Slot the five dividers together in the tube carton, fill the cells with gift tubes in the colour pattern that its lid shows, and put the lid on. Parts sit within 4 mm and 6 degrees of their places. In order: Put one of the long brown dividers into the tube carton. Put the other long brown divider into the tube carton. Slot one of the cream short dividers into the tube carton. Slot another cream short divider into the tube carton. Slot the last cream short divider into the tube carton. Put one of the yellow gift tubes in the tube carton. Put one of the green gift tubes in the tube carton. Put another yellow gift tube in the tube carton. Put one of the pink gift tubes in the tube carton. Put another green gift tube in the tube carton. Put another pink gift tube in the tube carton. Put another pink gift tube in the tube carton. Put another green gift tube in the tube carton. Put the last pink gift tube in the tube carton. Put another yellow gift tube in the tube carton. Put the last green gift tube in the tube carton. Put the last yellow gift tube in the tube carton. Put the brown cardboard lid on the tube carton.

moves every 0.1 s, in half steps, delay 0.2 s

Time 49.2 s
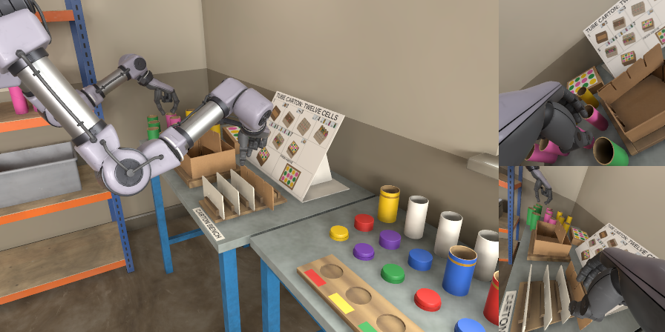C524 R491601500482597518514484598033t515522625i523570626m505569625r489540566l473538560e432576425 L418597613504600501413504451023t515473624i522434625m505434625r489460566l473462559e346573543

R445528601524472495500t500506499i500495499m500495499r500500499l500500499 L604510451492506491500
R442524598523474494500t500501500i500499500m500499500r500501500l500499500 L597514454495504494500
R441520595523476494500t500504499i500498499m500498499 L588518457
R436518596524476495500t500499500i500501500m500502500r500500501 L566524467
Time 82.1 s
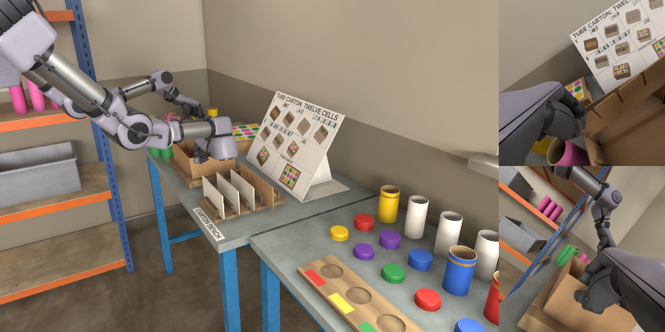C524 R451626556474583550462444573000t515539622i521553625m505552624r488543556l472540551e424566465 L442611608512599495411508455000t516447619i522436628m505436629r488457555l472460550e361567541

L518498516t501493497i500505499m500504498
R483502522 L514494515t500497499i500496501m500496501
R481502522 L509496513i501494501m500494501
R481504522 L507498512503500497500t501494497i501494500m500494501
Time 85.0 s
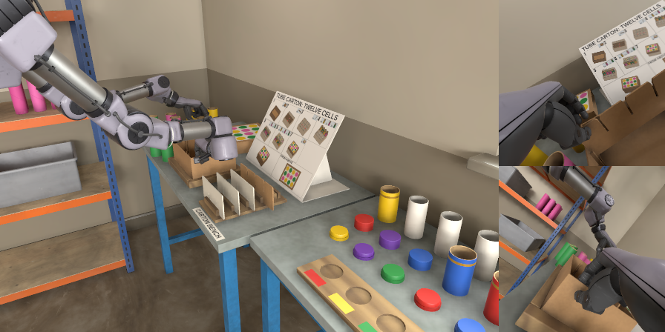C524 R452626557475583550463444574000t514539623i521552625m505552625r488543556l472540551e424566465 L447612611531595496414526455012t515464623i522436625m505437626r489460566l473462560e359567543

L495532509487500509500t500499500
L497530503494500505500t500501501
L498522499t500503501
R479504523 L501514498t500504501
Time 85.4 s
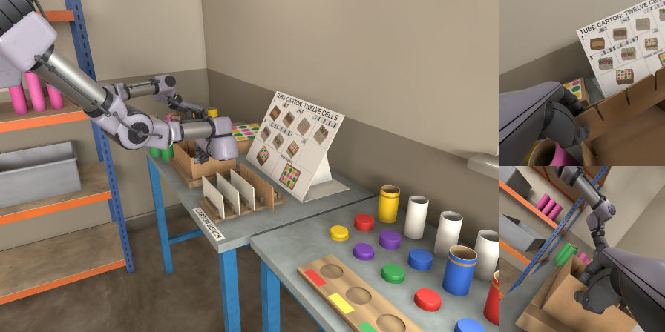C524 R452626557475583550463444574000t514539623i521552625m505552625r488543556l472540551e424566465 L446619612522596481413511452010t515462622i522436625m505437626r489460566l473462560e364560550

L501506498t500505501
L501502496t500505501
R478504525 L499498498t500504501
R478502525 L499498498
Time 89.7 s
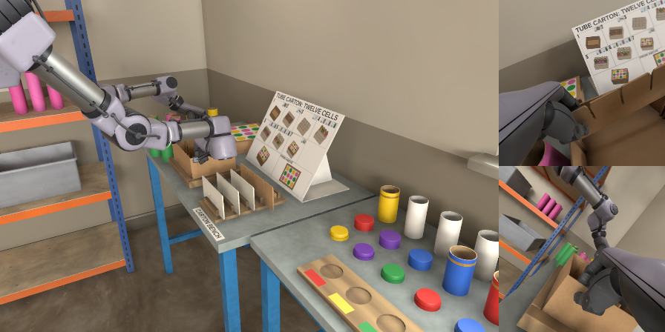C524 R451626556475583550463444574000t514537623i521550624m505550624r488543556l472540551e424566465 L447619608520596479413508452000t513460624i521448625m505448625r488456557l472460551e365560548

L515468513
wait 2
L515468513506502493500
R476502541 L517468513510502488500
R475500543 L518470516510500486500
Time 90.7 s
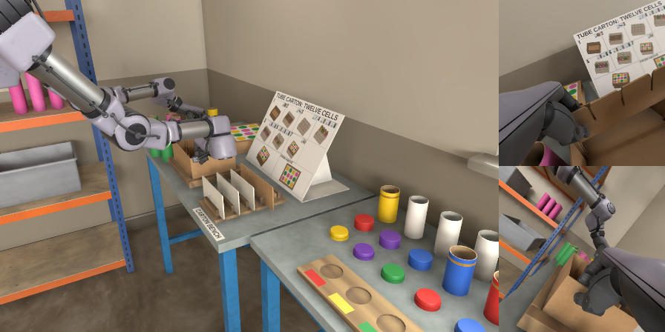C524 R451626556476583550463445575000t514536623i521549624m505549623r488543556l472540551e423566465 L448619608527595482413516453000t512464625i521452624m505452624r488457556l472460550e363562547

R474498545
L523472515t508461482i499508495m500508494
Lm500507495
hold
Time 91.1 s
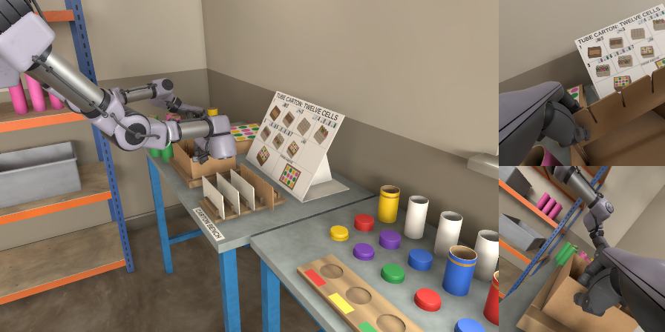C524 R451626556476583550463445575000t513535623i521548623m505549623r488543556l472540551e423566466 L449618608531594485414521454000t511468625i520455622m505455622r488457555l472460550e362563547

hold
L521470513
R474498545 L522468511
L522466511
R474498547 L524462511t508460482
L524460509
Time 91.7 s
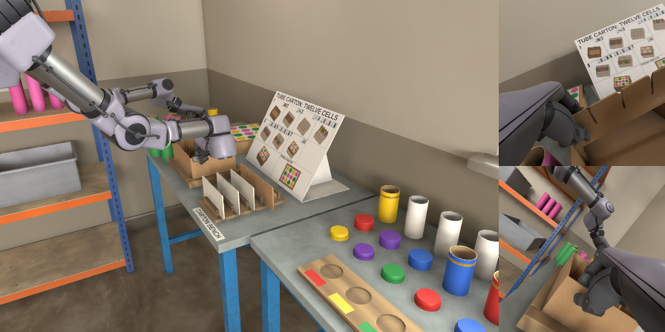C524 R451626556476583549463445575000t513535623i521548623m505548623r488543556l472540551e423566466 L449618608531594485414521454000t511469625i520455622m505455622r488457555l472460550e362564546

L524460511
L524462511
L521464513i499507497
L521466514
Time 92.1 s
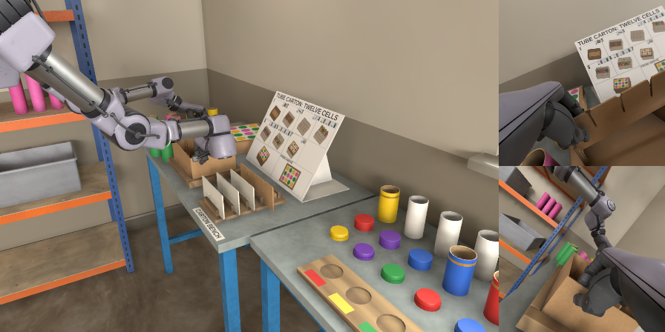C524 R451626557476584549463445575000t513534623i520548623m505548623r488543556l472540551e423566466 L450616608531594485414521454000t509469625i520455621m505456621r488456555l472460550e362564546

L520466516
hold
hold
L509474519500500500500
L500480521498500506500t509468489i500505497m500504497
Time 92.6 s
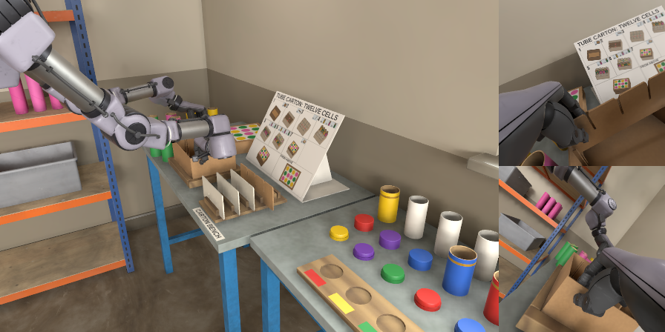C524 R451626557476584549463445575000t513534623i520548623m505548623r488543556l472540551e423566466 L450615607531594486414521454000t507470625i520456622m505456621r488457556l472460550e362564545

L491484522495500511500t503489498i500502499m500502499
L485488523494500513500t499502500i500501499m500501499
L481492528497500512500i500501499m500501499
L479500529500500508500t499504500
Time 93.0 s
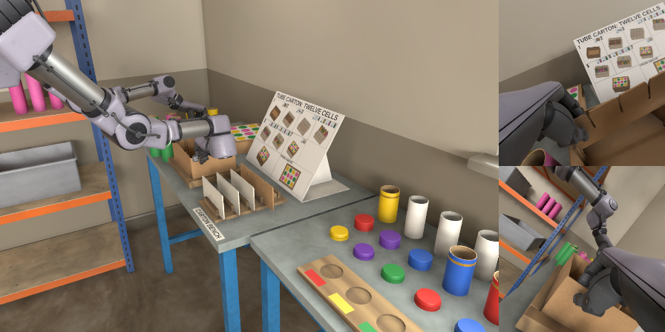C524 R451625557476583549463445575000t514534623i520548623m505548623r488543556l472540551e423566466 L450615607526595483413516453000t508467625i520453623m505454622r488457556l472460550e363563546

L478514525t499503500i500501499m500501498
L482522520t500504500i500500499m500500498
L486524513t502504500i501493500m500492500r500501503l500501503
L492520506t504498500i500495501m500494501r500502505l500501504
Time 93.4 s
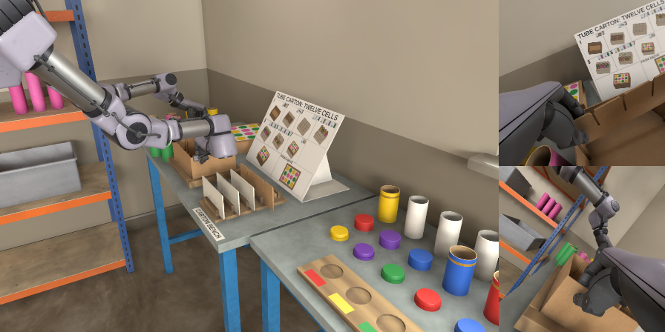C524 R452625557475583549463445575000t514534624i520548623m505548623r488543556l472540551e423566466 L448616609522596481413511453005t507471625i521451623m505451623r488457556l472460550e364561548

L496512501499500502500t505498499i501491501m500490501r500502506l501502505
L499502502t506490499i501493502m500496502r500502508l501502507
L500498500t505489498i500498501m500499501r500501506l500501505
L501500496t504484496i500505499m500506499r500500502l500500501
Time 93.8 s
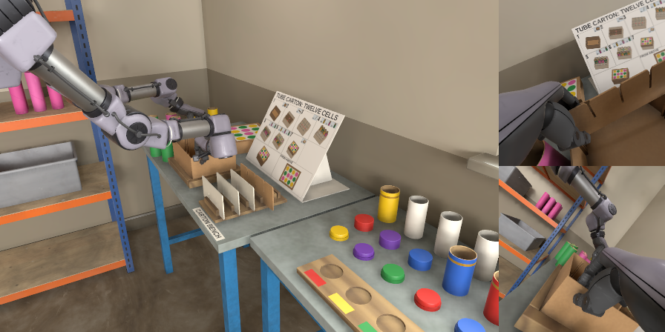C524 R452626557476584549463445575000t514534624i520547623m505548623r488543556l472540551e423566466 L448620608522596481413510453013t510472625i521444624m505443623r488459560l473461554e364561548

Lt503479492i499511496m500510496r500499498l500500498
L503500497t504474487i499514494m500513493r500500497
Lt503476488m500512494r500499497l500500498
Ll500500498
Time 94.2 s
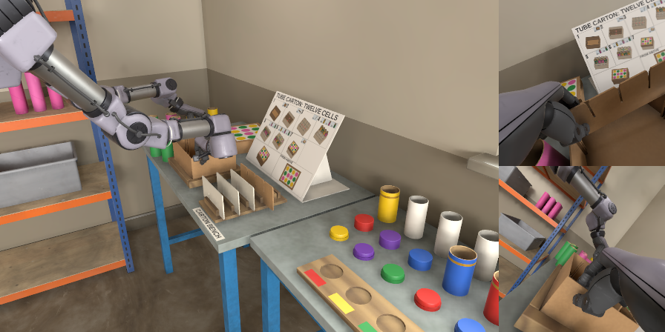C524 R452626557476584549463445575000t514532624i520547623m505547623r488543556l472540551e423566466 L448620608522596481413510452000t515458622i521444624m505444624r489459562l473462558e364562547

Lr500499498l500500498
Lr500499498l500500498
L505498497r500499498l500499498
L507496496505500497500
L511492497506500493500r500500498l500499498
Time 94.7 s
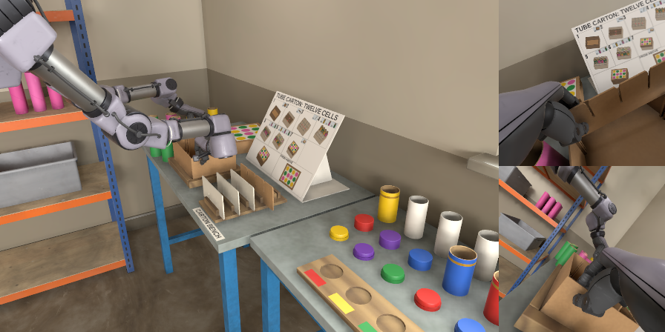C524 R452626557476584549463445575000t514532624i520547623m505547623r488543556l472540551e423566466 L448620608521596480413509452000t515457622i521445624m505445623r488456559l473462554e364561548

L513488498507500492500
L516486496507502492500
L518482497509502492500l500499499
L520478497509500492500
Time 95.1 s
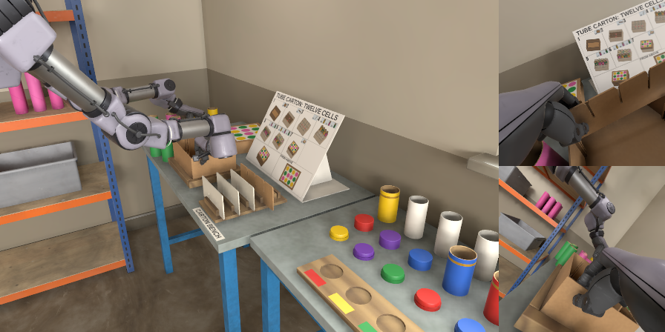C524 R452626557476584549463445575000t513532624i520546623m505547622r488543556l472540551e423566466 L448620608525595481413514452000t514458622i521446623m505446623r488455558l473461552e363562547

L521474498506500493500
L521472498506500495500
L523470500
L523468500
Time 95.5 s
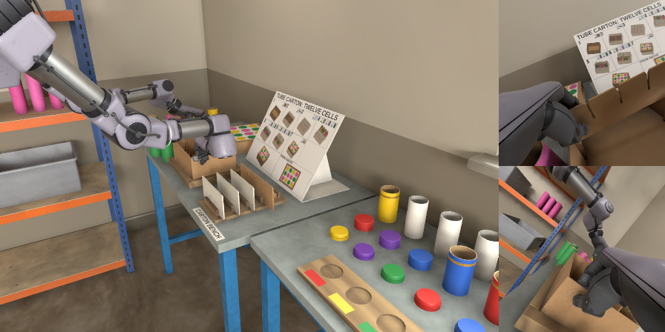C524 R452626557476584549463445575000t513531624i520546622m505546622r488543556l472540551e423566466 L448620608528594483414517453000t514459622i521446623m505447623r488455558l472460551e362564546

L523468500
L517480499
Rt506537484m500494496 L515484498
L515482498
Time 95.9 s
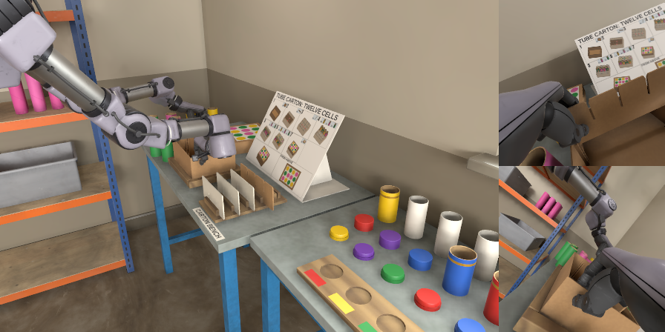C524 R451626558476584549463445575000t513531624i520545622m505546622r488543556l472540551e423565466 L450616608529594484414518453000t513460623i521447623m505448623r488456558l472460551e362564546

hold
hold
R476496533 L506492500502502501500
R478496531 L499498502499502502500
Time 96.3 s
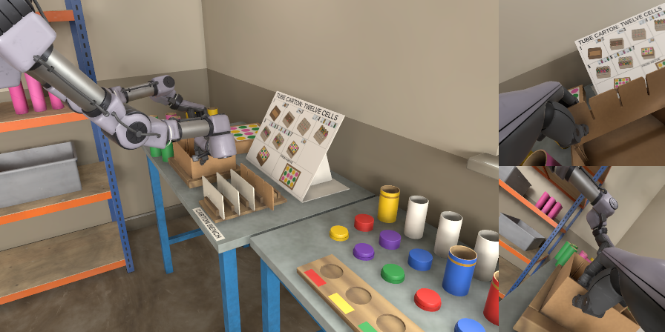C524 R451626558476584549463445575000t513530624i520545622m505546622r488543556l472540551e423565466 L450615608529594485414519453000t513460623i521446623m505448623r488456558l472460551e363564546

R482498526 L493502504496500505500
R486498521 L488504505495500509500i499511496r500501499l500499499
R489498516 L488504507497500512500
R493498510 L490502507497500512500
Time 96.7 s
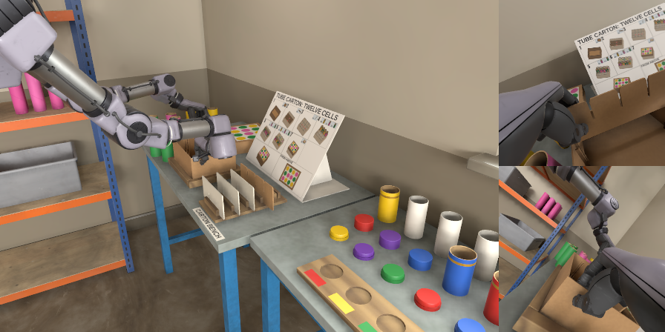C524 R451626558475583550463444575000t513531624i520546622m505546622r488543556l472540551e424565466 L450615608527595483413516453000t513458622i521445623m505446623r488456557l472460551e363563546

R494498507 L490502507497500510500i499514494m500513493
R497500503 L492502506498500508500
R500500500t506533486i499488494m500490494 L494500505498500506500
R502500499 L496498505499500504500
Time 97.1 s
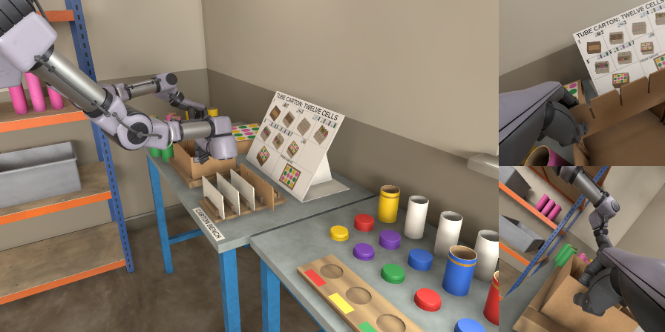C524 R452625557475582551463443574000t513534624i521549623m505549623r488543556l472540551e424566465 L448615608520596480412509452000t514458622i521445624m505446623r488457556l472459550e365562547

hold
R499500502t505530487i499485493m500488492
hold
hold
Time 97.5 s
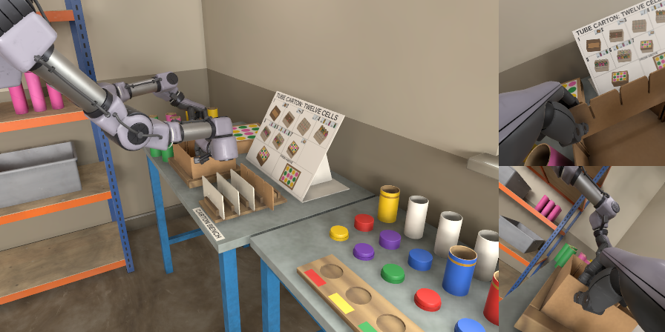C524 R452626557474582551463443573000t513536624i521551624m505551624r488543556l472540551e425566465 L448615608518596479412506452000t514458622i521446624m505446623r488457556l472459550e365561547

R499502504 L499498504
R499504504t504523491i499488494m500490494
Rt501508498i500496499m500497499 Lt503476489m500513493
R499502504t500499500i500501500m500501500
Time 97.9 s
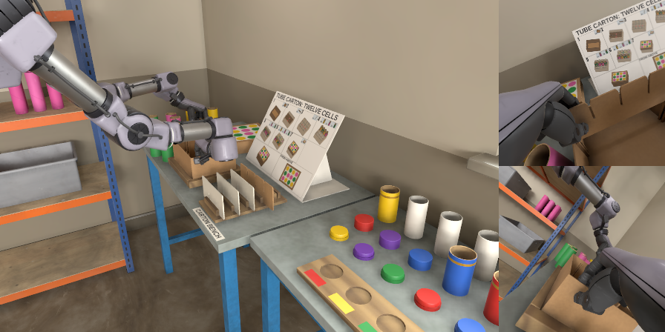C524 R452626556474582551464443573000t513536624i521550624m505550624r488543556l472540551e425566464 L448615608518596479412506452000t514458622i521446624m505446623r488457556l472459550e365561547

hold
Rm500501500
R499502504t500499500i500501500m500501500 L499498504
Rt500498500i500503500m500503500 Lt503478490i499512495m500512494
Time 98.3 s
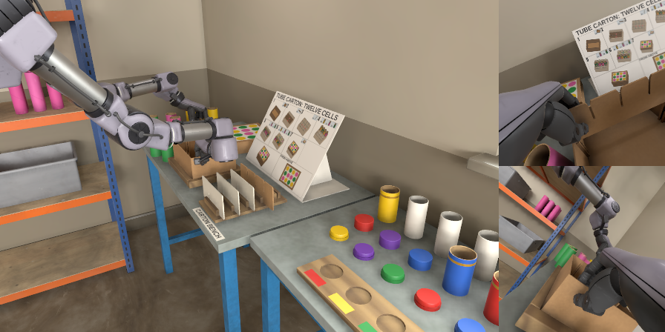C524 R452626557474582552464442573003t513534624i521552625m505552624r488543556l472540551e425566465 L448615608518596479412506452000t513458623i521446624m505446623r488457556l472459550e365561547

Rt501494500i501509500m500510500r500499503l500499502 Lt503481492i499510496m500510495r500500499
Rt502492500i501511500m500514501r500498506l501498505 Lt502484494i499509497m500509496
Rt502494500i501509501m500514501r500497507l501497506 Lm500509495
Rt501499500m500505501r500499506l500498505
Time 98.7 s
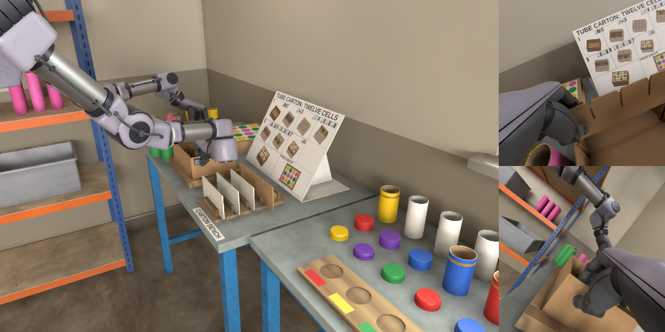C524 R452627557474581552464442573013t513530624i521558624m505558624r488542557l472540552e426565465 L448615608518596479412506452000t513459623i521446624m505446624r488457556l472459550e365561547

Rt500502500m500499500r500500504l500500504
Rm500497500r500500503
Rt500502500l500500502 L498500501501500498500
R500496500 L498498501502500494500
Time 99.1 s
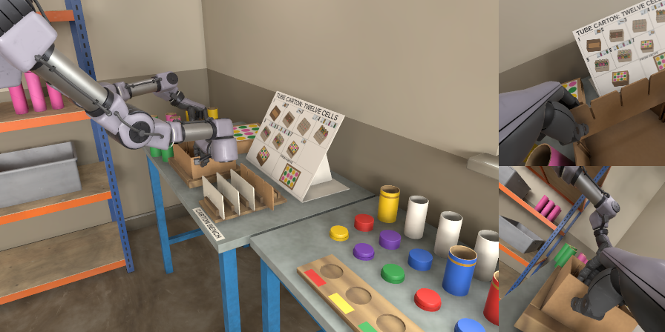C524 R452626557474581552464442573023t515527624i522565625m505566625r489540565l473538558e426565465 L448615608518596479412506452000t513459623i521446624m505446624r488457555l472459550e365561547

R501484498 L496500501505500491500
R501472496 L496500501505498491500
R502460492 L494504498505498491500
R503450490 L496504499503498490500
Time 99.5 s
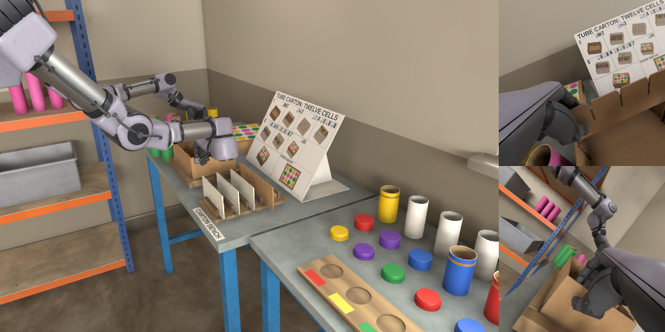C524 R452624557474581552464442573021t515529624i522565625m505565625r489540566l473537560e425566464 L448615608522596481413511452000t513459623i521446624m505446624r488457555l472459550e364562546

R506442487 L496506499502500492500
R508442488 L498504501502500494500
R505462491
hold
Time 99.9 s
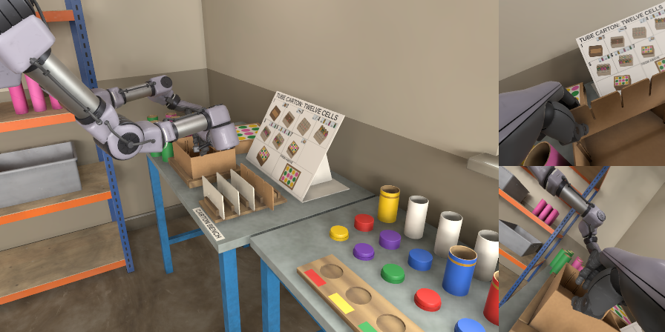C524 R453614554474581552464442573021t515529624i522565625m505565625r489540566l473537560e420570461 L447616608528595483414517452000t513459623i521446624m505446624r488457555l472459550e361565545

hold
hold
hold
hold
L500500500501498504500
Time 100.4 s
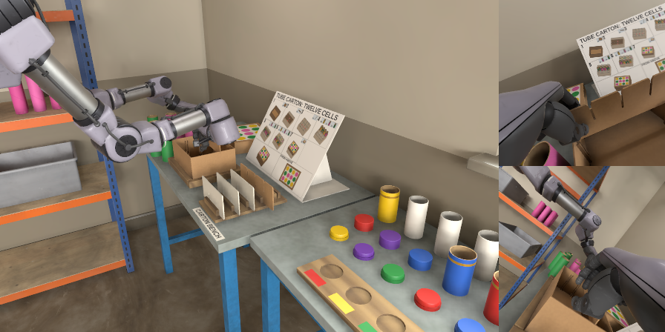C524 R453611554474581552464442573021t515529624i522565625m505565625r489540566l473537560e418571460 L447616608529594484414518452000t513459623i521446624m505446624r488457555l472459550e360566545

L498498499500498508500
L499498498500498508500
L497500497503498505500
R500500500 L499504496505498504500
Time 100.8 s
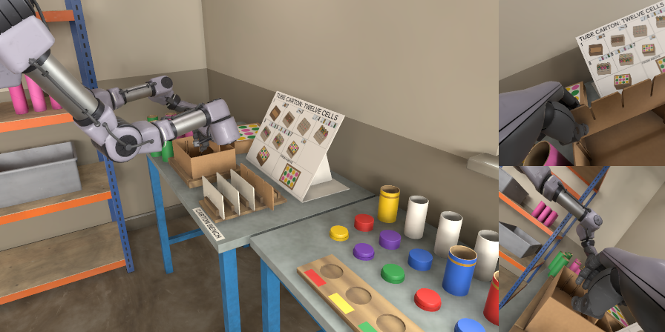C524 R453611554474581552464442573021t515529624i522565625m505565625r489540566l473537560e419571460 L447616608526595484414515451000t513459623i521446624m505446624r488457555l472459550e361566544

L499508496
L501506498504500501500
L500504500
L500502500502500501500
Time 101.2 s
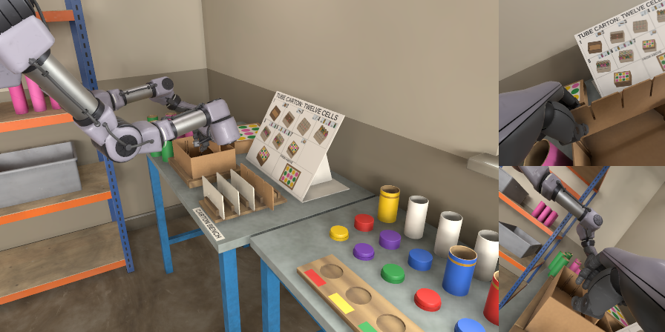C524 R453611554474581552464442573021t515529624i522565625m505565625r489540566l473537560e419571460 L447617607524596486414514451000t513459623i521446624m505446624r488457555l472459550e361566543

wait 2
Lt502484493m500508496r500500501
Lt501489496i500506498m500506498
Lt500496499i500502499m500502499r500501500
Lt500501500i500499500m500500499r500500499
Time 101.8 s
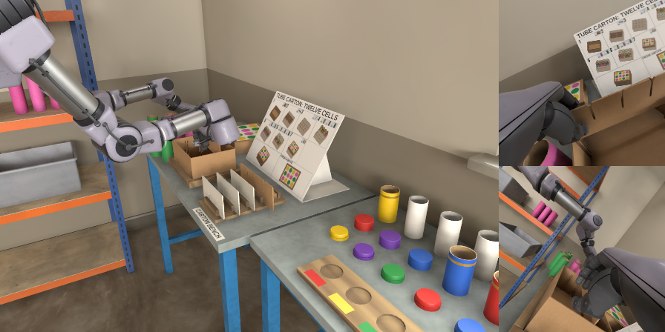C524 R453611554474581552464442573021t515529624i522565625m505565625r489540566l473537560e419571460 L447617607524596487414515451000t513459623i521446624m505446624r488457555l472459550e361566542

Lm500499500
L498500499i500499500m500499500
Lt500501500i500499500m500499500
Lt500503500i500497500m500497500
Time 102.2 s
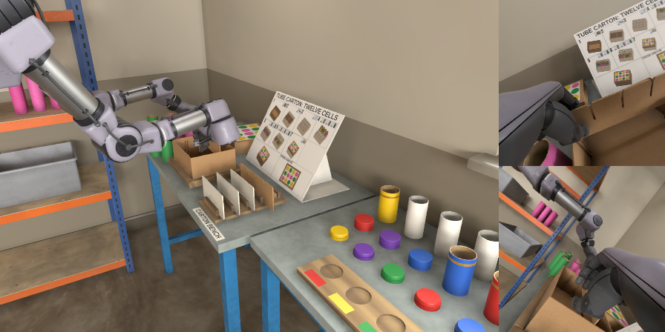C524 R453611554474581552464442573021t515529624i522565625m505565625r489540566l473537560e419571460 L447617607524596487414515451001t513461624i521445625m505445624r488457555l472459550e361566542

Lt501508500i501493500m500493500r500501503l500501502
Lt501509501i501491501m500491501r500501505l500501504
Lt501508501r500500507l500501504
Lt501504501r500501505l500501505
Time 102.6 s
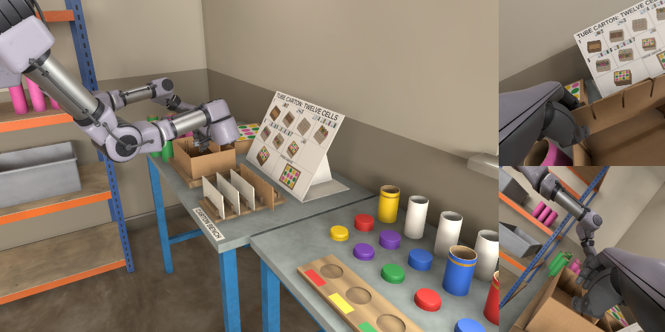C524 R453611554474581552464442573021t515529624i522565625m505565625r489540566l473537560e419571460 L446617607524596487414515451007t513464624i521442624m505441624r488457555l472460551e361567542

Lt501502500r500501505l500501504
Li500499500r500502504l500501504
Ll500501503
L500496500r500501502
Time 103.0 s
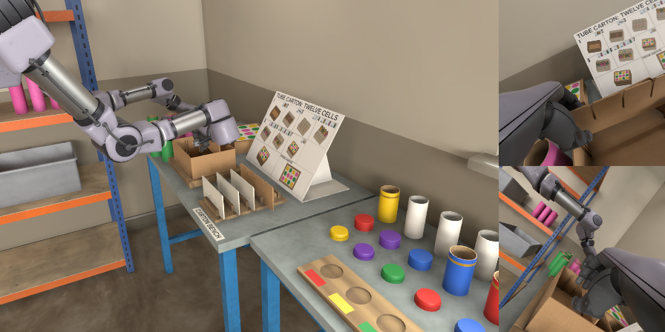C524 R453611554474581552464442573021t515529624i522565625m505565625r489540566l473537560e419571460 L446617607524596487414515451022t514472625i522435625m505435625r489459563l473461557e361567542

L502476501505500504500
L502456499510500509500
L509452492511502512500
L511464483513502512500
